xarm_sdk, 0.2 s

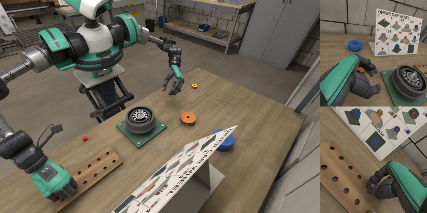R 584 -439 905, 0 0 -100, 97 26 0, 4, tips 15 36 126, 24 53 127, 6 57 126, -10 41 66, -22 40 59. L 510 102 993, 0 -74 -67, -100 0 0, 28, tips 15 -25 124, 24 -68 125, 6 -68 125, -10 -41 66, -22 -40 60. Base. Camera 942 -367 1471, -53 51 -68, 69 72 0
right.set_servo_cartesian([583.6, -439.0, 905.4, 180.0, -0.1, 104.9])
right.set_gripper_position(39)
right.move_thumb(15.0, 35.6, 125.6)
right.move_index(24.3, 53.1, 126.6)
right.move_middle(6.3, 56.8, 126.3)
right.move_ring(-9.6, 40.7, 66.2)
right.move_little(-21.7, 39.6, 59.5)
left.set_servo_cartesian([510.2, 102.5, 992.9, -180.0, -48.1, -90.0])
left.set_gripper_position(245)
left.move_thumb(14.6, -25.3, 124.5)
left.move_index(23.6, -67.9, 125.4)
left.move_middle(6.1, -68.1, 125.1)
left.move_ring(-10.1, -40.5, 65.6)
left.move_little(-21.7, -39.5, 59.5)
base.move(0.0, 0.0, 0.0)

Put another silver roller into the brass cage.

right.set_servo_cartesian([583.8, -439.0, 913.0, 180.0, -0.1, 104.9])
right.set_gripper_position(0)
right.move_thumb(16.0, 47.6, 120.6)
right.move_index(22.3, 46.1, 123.6)
right.move_middle(6.3, 51.8, 123.3)
right.move_ring(-9.6, 40.7, 63.2)
right.move_little(-20.7, 39.6, 57.5)
left.set_servo_cartesian([510.3, 102.5, 992.8, -180.0, -48.1, -90.0])
left.set_gripper_position(249)
left.move_thumb(14.6, -25.4, 124.5)
left.move_index(23.6, -67.8, 125.5)
left.move_middle(5.8, -67.3, 125.4)
left.move_ring(-10.1, -40.5, 65.0)
left.move_little(-21.5, -39.5, 59.5)
base.move(0.2, -0.1, 0.0)
